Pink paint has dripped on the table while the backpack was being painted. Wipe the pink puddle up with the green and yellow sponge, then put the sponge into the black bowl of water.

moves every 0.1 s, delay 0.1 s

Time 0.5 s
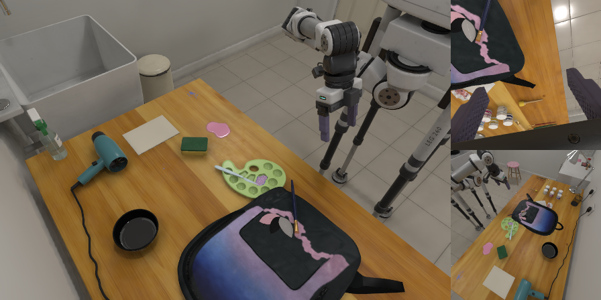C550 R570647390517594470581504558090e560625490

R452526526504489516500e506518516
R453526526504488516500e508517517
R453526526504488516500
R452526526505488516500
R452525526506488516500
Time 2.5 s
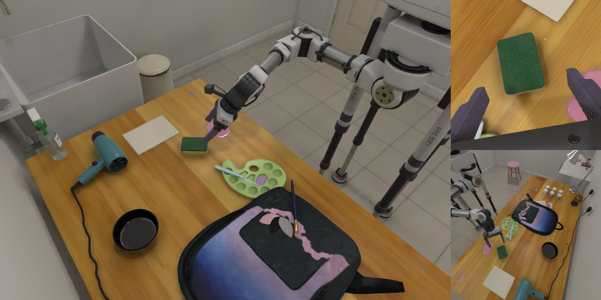C550 R482695439443582502504500600090e571651509

hold
hold
R503500495
R506500491
R505500492
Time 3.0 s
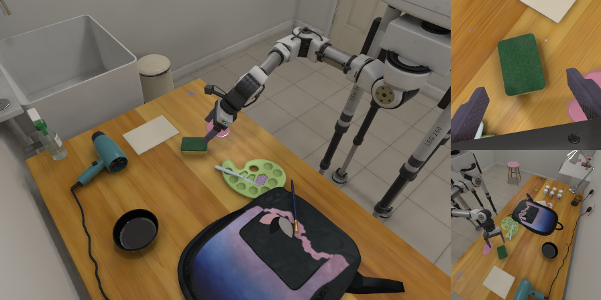C550 R483695438443582502504500600090e571651509

hold
R500500500500499500500
hold
hold
hold
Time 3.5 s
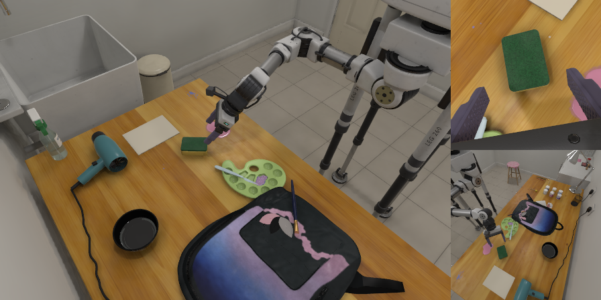C550 R484695436443582502503500600090e570651508

R493508500
R485517500
R480526500
R478528500e491519490
R480527501e493518492
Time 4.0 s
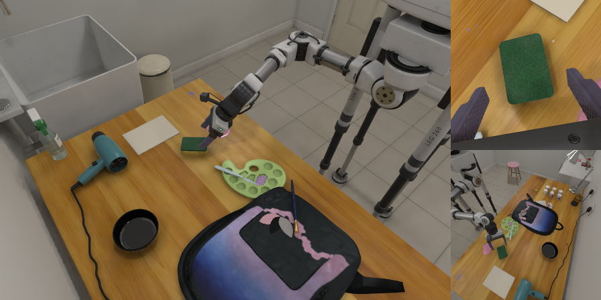C550 R479701436443582502503500600090e568653506

R483525500
R486520501
R489514500
R494508501
R498503500
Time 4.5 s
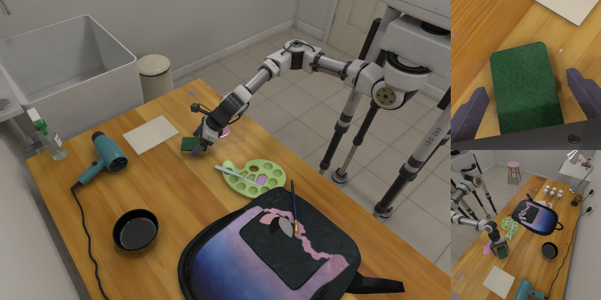C550 R471713437443582502503500600090e565660502

hold
hold
R500500500500500500460
R500500500500500500460
R500500500500500500460
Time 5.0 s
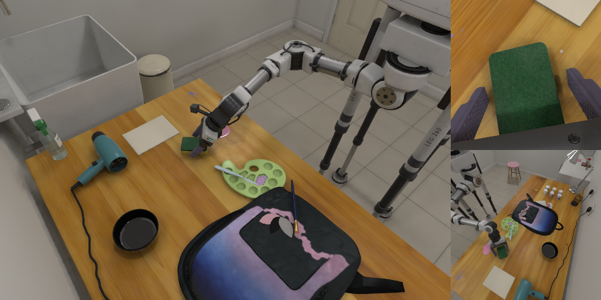C550 R470714437443582502503500600090e565660502

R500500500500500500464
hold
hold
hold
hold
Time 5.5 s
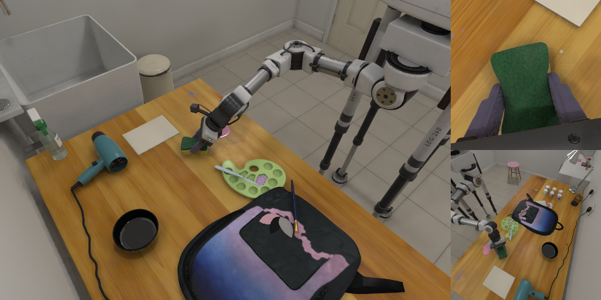C550 R470714437443582502503500600049e565660502

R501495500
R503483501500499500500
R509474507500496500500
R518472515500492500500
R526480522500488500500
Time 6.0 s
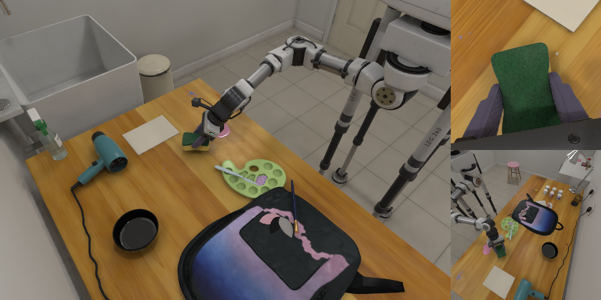C550 R473707439443582500500500600055e566657504

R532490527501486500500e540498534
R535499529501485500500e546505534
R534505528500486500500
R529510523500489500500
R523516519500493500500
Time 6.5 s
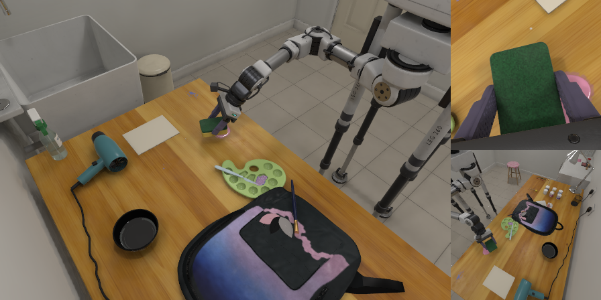C550 R489703451444582486476500597064e586656519

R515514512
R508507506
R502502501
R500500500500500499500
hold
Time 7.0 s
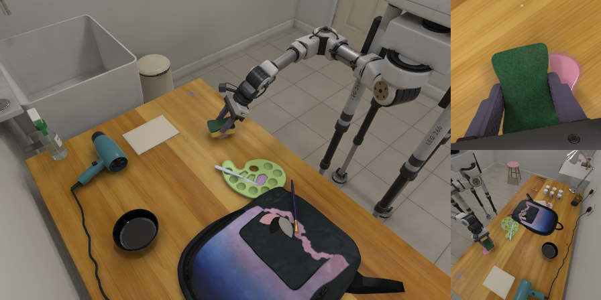C550 R494708455445582484472500596049e595659524

hold
R500507500
R500513500
R500515500
R499511500
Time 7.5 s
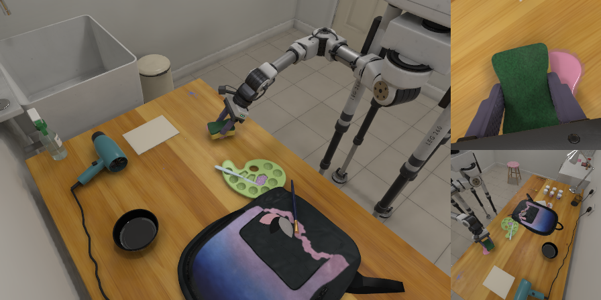C550 R494711455445582484472500596048e595659524

R499509501
R500507501
R500505501
R500504501
R499503502
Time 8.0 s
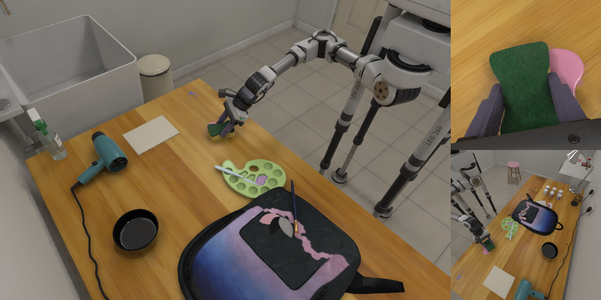C550 R494714456445582484472500596049e595661524

hold
R499502503
R499502504
R499502505
R498500505
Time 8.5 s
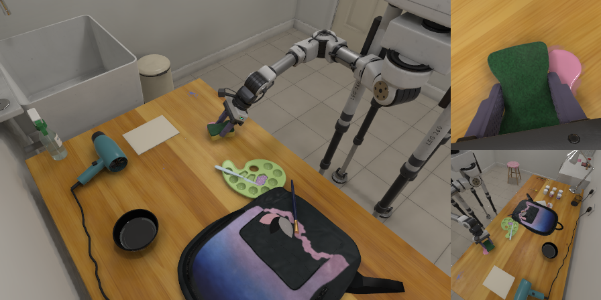C550 R494714456445582483472500596049e595662524

R498494506
R497488508
R495486514e503495502
R493489519
R491497521
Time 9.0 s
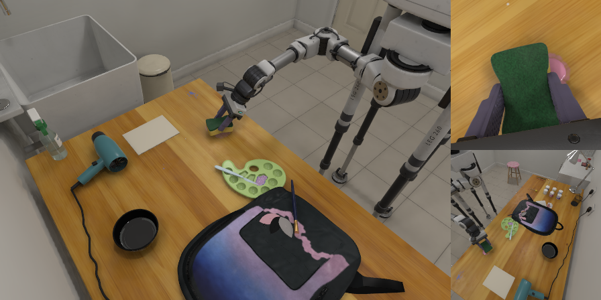C550 R492710461445582484472500596048e596659524

R492504519
R495510512
R498511505
R500510500
R500508499
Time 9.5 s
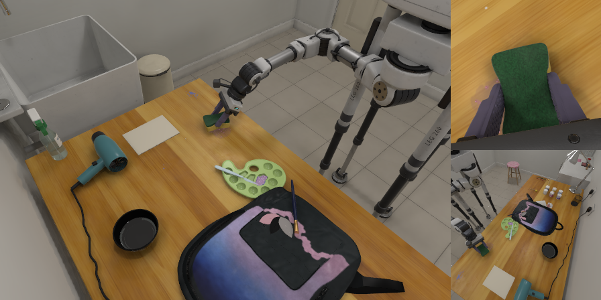C550 R490713468445582484472500596048e598660525

R501505499
R501504498500500500500
R501503497
R501502496
R502502495
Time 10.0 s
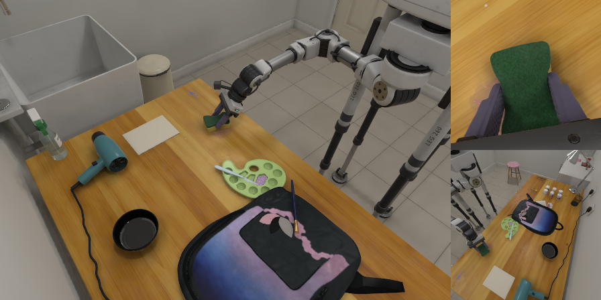C550 R490714467445582484472500596049e598662525

R502502495
hold
hold
hold
hold
